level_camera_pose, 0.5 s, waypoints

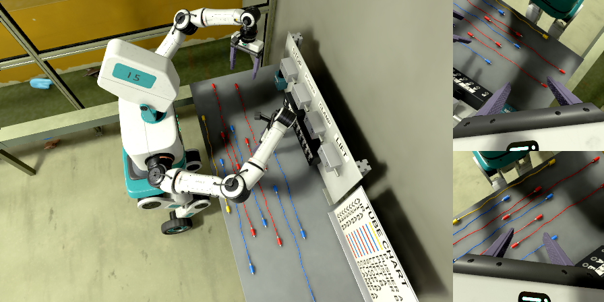R 103 1131 598, -28 95 14, 45 0 89, 80. L 39 1033 905, -10 98 -16, -84 0 54, 100. Base. Camera 2109, -3 90 44, 100 3 0
R526783400472595514545500589080 L510758476490598484416500554100 B500500500

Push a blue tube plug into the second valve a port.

R532786403469589533572500569063 L509757477495596473402500519089
